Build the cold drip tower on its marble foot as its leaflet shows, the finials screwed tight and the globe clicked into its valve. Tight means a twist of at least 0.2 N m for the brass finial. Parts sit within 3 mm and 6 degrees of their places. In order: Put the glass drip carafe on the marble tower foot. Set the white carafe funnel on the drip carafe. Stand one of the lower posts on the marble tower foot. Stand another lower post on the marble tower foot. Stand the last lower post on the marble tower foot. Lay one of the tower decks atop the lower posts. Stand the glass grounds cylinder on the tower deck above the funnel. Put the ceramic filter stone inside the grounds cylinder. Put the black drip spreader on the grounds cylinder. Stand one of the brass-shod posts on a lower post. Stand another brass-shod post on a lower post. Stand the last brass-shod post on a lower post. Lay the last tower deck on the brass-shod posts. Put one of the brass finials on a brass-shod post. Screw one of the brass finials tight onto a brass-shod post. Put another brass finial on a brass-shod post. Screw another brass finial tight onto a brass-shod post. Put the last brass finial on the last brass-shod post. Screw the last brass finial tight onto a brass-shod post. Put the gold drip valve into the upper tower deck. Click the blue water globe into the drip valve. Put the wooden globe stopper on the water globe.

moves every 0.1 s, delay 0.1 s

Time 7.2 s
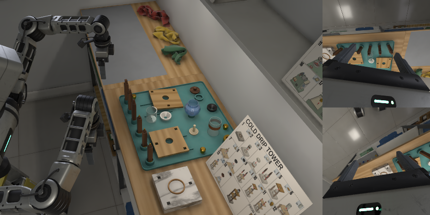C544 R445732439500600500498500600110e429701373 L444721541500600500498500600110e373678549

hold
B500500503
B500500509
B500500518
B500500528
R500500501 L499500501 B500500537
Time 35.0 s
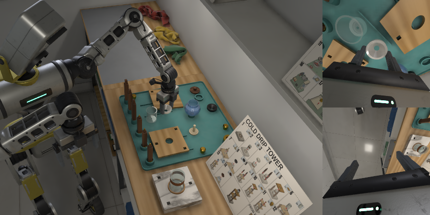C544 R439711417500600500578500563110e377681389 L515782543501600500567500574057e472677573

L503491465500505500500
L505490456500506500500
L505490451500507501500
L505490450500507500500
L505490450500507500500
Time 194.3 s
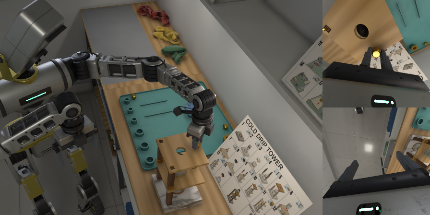C544 R439711417500600500578500563110e377680389 L538730445501600500576499565025e497689503

L501505500500556501500e500502500
L501505500500556501500e500502500
L500505500500557500500e501502501
L500505500500557500500e501502501
L500505500500556500500e501502500
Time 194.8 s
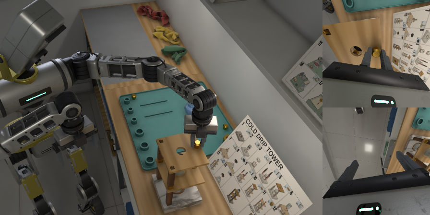C544 R439711417500600500578500563110e377680389 L538730445500600499597500477025e497689503

L500505500501556500500e500502499
L500505500501557500500e500501499
L500505500500557500500
L500505500500556500500
L501505500501556500500
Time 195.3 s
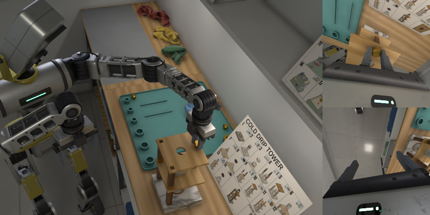C544 R439711417500600500578500563110e377680389 L538730445500600499529499404025e497690503

L501505500501556500500
L500505500500557500500e501500501
L500505500500551500500e501499501
L501505500500531500500
hold
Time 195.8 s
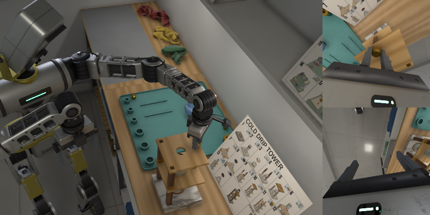C544 R439711417500600500578500563110e377680389 L538730445500600500445500417025e497689503

hold
L501501500
hold
hold
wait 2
L500501500500500500515
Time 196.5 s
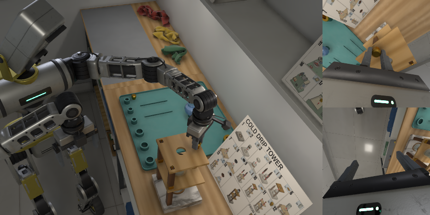C544 R439711417500600500578500563110e377680389 L538730445500600500443500418025e497689503

L500501500500500500509
hold
hold
L500500500500491500500
L500502500500471500500
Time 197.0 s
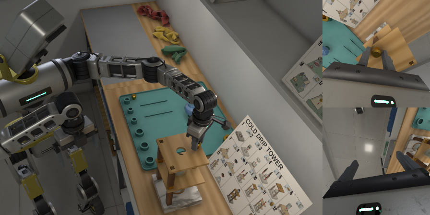C544 R439711417500600500578500563110e377680389 L538730445500600500445500417034e497689503

L500503500500455500500
L500502500500449500500
L500500500500448500500e500499501
L500499500500448500500
L500499500500448500500
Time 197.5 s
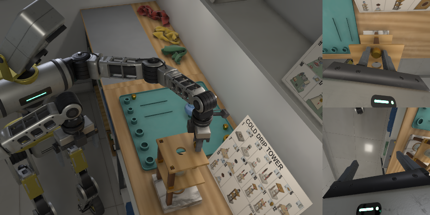C544 R439711417500600500578500563110e377680389 L538730445500600499536500407034e498690503

L500500500500448501500
L500500500500449501500e499498501
L500500500500449500500
L500499500500448500500
L500500500500448500500
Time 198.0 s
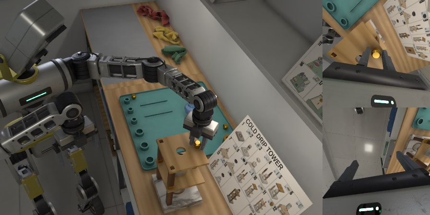C544 R439711417500600500578500563110e377680389 L538730445500600499597500477034e498690503

L500500500501448500500
L500500500500449500500e500497500
L500499499500449500500
L500499500500448500500
L499500500500448500500
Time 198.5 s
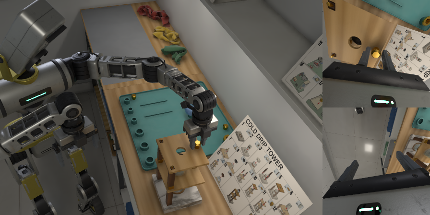C544 R439711417500600500578500563110e377680389 L538730445501600500574500567034e497690503

L500500501500448500500
L500500500500448500500e499498501
L500500500499449500500
L500499500499449500500
L500499500500448500500
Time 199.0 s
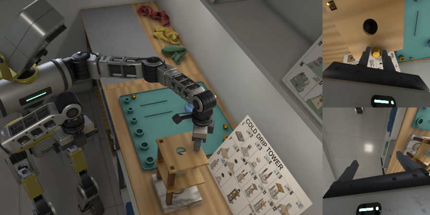C544 R439711417500600500578500563110e377680389 L538730445501600500496500600034e498690503

L500500500500448500500
L500500500500448500500e500498499
L500500500500458500500
L500499500500479500500
L500500500500494500500
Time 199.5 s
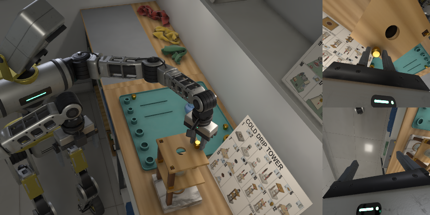C544 R439711417500600500578500563110e377680389 L538730445500600501421500562034e497690503

hold
hold
L500500500500501500466
hold
hold
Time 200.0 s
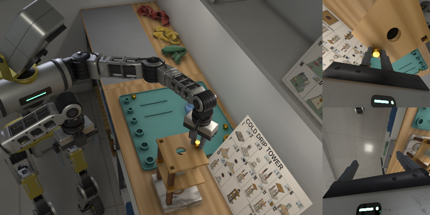C544 R439711417500600500578500563110e377680389 L538730445500600500421500562025e497690503

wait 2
L500502500
L500504500500502500500
L500505500500519500500
L500505500500540500500
L500505500500551501500
L501505500500553501500e500500501
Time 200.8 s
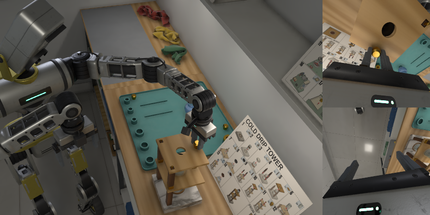C544 R439711417500600500578500563110e377680389 L538730445501600500468500595025e498690503

L501505500501553500500e500499500
L500505500501553500500e500500501
L500505500500553500500
L501505500500553500500
L501505500501553500500
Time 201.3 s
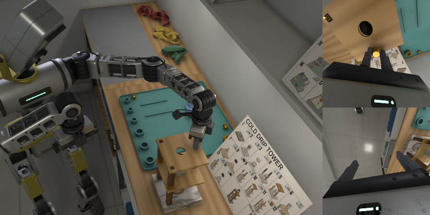C544 R439711417500600500578500563110e377680389 L538730445501600499553500585025e498690504

L500505500501553500500
L500505500501553500500
L500505500501553500500e500499500
L501505500501553501500e499498499
L501505500501553501500
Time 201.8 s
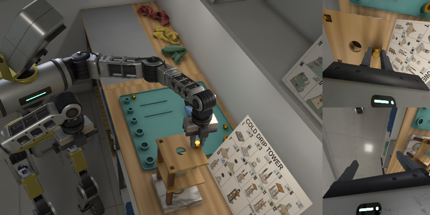C544 R439711417500600500578500563110e377680389 L538730445500600499600500493025e497689503

L500505500500553500500
L500505501500553500500
L500505500500553500500
L500505500501552500500
L500505500501547500500e499499500
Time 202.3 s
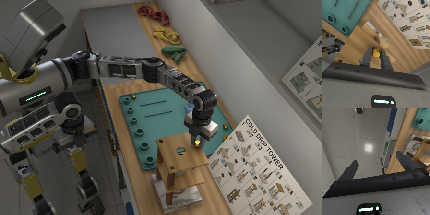C544 R439711417500600500578500563110e377680388 L538730445500600499559500419025e498690503

L500505500500542500500
L500505500500539500500
L500505500500539500500
L500505500500539500500
L500504500501539500500
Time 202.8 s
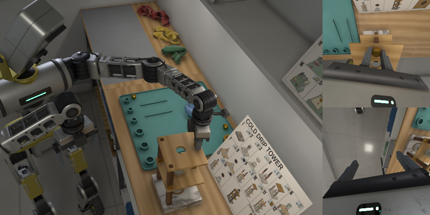C544 R439711417500600500578500563110e377680389 L538730445500600499491500400025e497690503

L499504500501539501500
L500504500500538501500e500499500
L500504500500525500500
L500503499500511500500
hold
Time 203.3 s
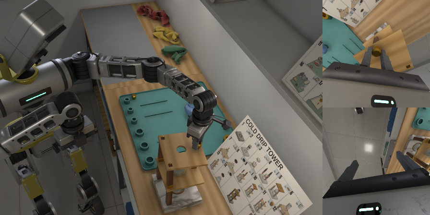C544 R439711417500600500578500563110e377680389 L538730445500600500445500417025e497690503

hold
L500500500500500500500
hold
hold
hold
L500500499500501500514
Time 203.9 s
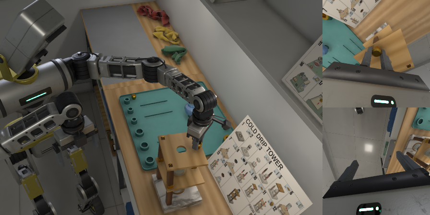C544 R439711417500600500578500563110e377680389 L538730445500600500445500416025e497690503

L500500499500501500511
hold
hold
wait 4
L500501501
L500501502500501500500
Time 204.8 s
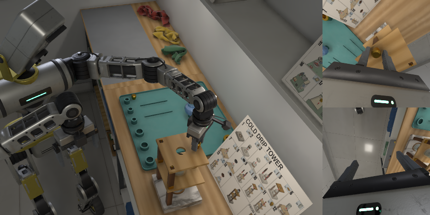C544 R439711417500600500578500563110e377680389 L538730445500600500445500417036e497690503

L500500501
hold
hold
L499501500500489500503
L499501500500478500500
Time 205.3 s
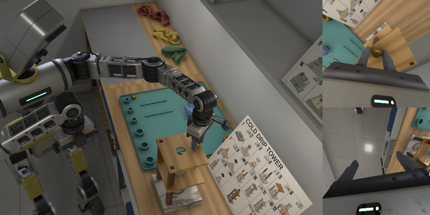C544 R439711417500600500578500563110e377680389 L538730445500600500449500414039e498690503

L500501500500474500495
L500500500500474500500
L500499500500474501500
L500499500500474501500
L500499499500474500500
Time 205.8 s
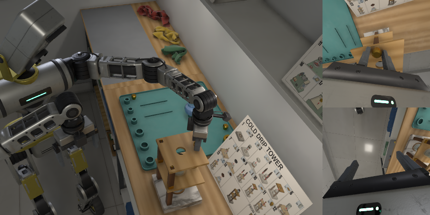C544 R439711417500600500578500563110e377680389 L538730445499600500501500400034e498690503

L500499500500476500500
L500499500500485500500
hold
hold
L500500500500500500466
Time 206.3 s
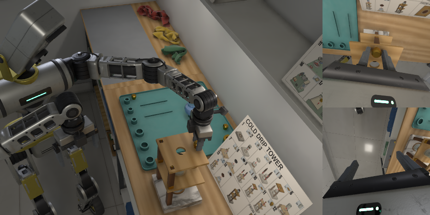C544 R439711417500600500578500563110e377680389 L538730445499600500519500402034e498691503

hold
hold
hold
hold
L500502500e500497501
L500504500500502500500
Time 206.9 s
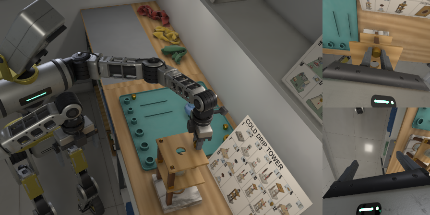C544 R439711417500600500578500563110e377680389 L538730445499600500519500402025e497690503

L500504500500515500500
L500504500500528500500
L499504500500534500500
L499504501501536500500
L500504501501537500500
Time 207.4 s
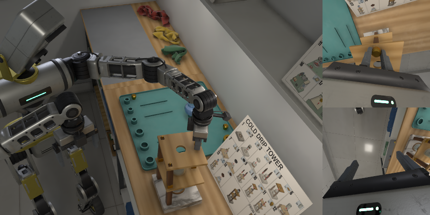C544 R439711417500600500578500563110e377680389 L538730445500600500468500405025e498690503

L500504500500535501500
L500503500500522501500
L500503500500510500500
hold
hold
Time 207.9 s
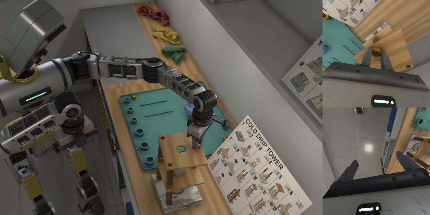C544 R439711417500600500578500563110e377680389 L538730446500600500445500416025e498691503

L500500500500500500500
hold
hold
hold
L500500500500501500514
L500500500500501500511
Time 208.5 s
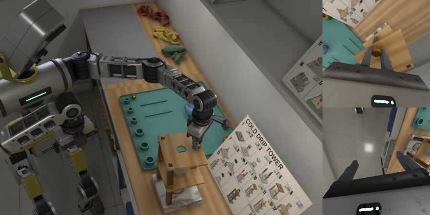C544 R439711417500600500578500563110e377680389 L538730446500600500445500416038e498691504

hold
hold
hold
hold
L500492500501501500500
L500483500501500501500
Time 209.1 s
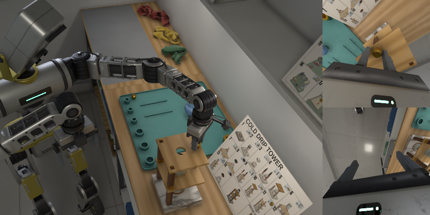C544 R439711417500600500578500563110e377680389 L538729446500600500444500417036e497690503

L500478501501495501500
L501479504501490501500
L504485509501486502500
L506492514501483503500
L508499517501482503500
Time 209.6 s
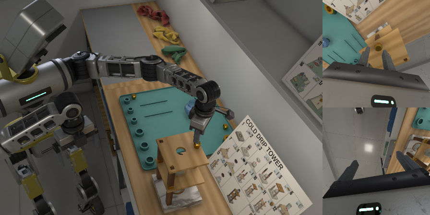C544 R439711417500600500578500563110e377680389 L539720448497600501459500409036e496686500

L508505518501481503500
L507509518501481504500
L507510517501482504508
L507511516500482503500
L506511515500481503500
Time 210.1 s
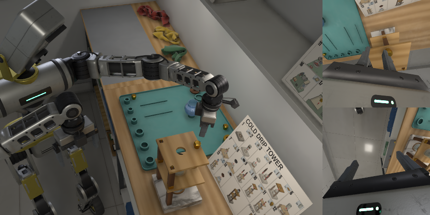C544 R439711417500600500578500563110e377680389 L543724458490599501493500400044e498688505

L505512515500481503500
L505512515500482503500
L506512515499482503500
L506512514499482503500
L506513514499482504500
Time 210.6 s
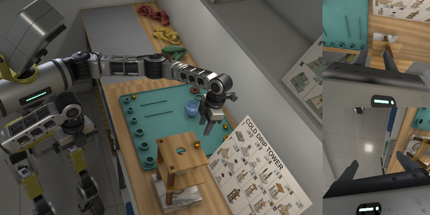C544 R439711417500600500578500563110e377680389 L547730466485599495528500404044e499693512

L507512514499481503500
L508512514498481503500
L508512514498482503500
L508512513498482503500
L508512513498482502500
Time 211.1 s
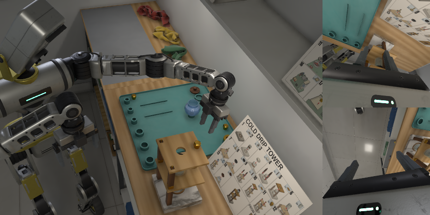C544 R439711417500600500578500563110e377680389 L551737474482597486562500422044e500697518

L509512513498481502500
L509512513498481502500
L510512513497482502500
L510512513497482502500
L510512513497481502500
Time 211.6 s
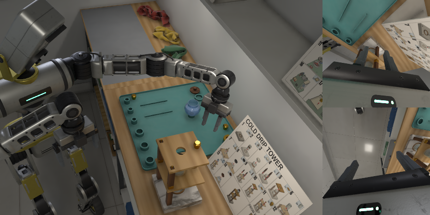C544 R439711417500600500578500563110e377680389 L556743480484596476583500445044e500700526

L511512513497481501500
L511512514497482501500
L511512514497482501500
L511512514497482501500
L510512513496482500500
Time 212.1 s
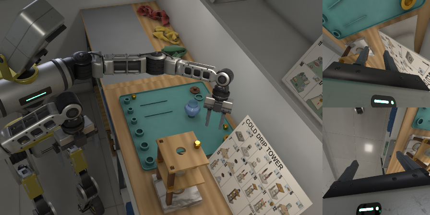C544 R439711417500600500578500563110e377680389 L562751488493594466598500481044e499704533

L510512514496481500500
L510512515497481500500
L510511514497482500500e495499518
L510512514497482500500e494499517
L511512515496481499500
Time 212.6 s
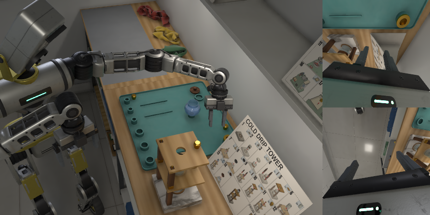C544 R439712417500600500578500563110e377681389 L568757496506591460599500516044e496706543

L510512515496481499500
L510512515497482499500
L510512515497482499500
L510512515497482498500
L510511516497481498500
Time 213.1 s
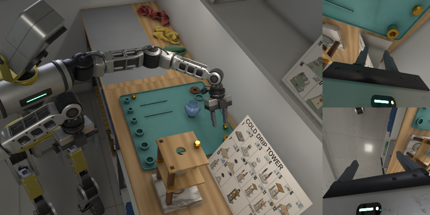C544 R439711417500600500578500563110e377681389 L573764504523588459587500549044e493707551

L510511516497481498500
L510512516498482498500
L511512516498482498500
L511512516498482497500
L510512517498481497500
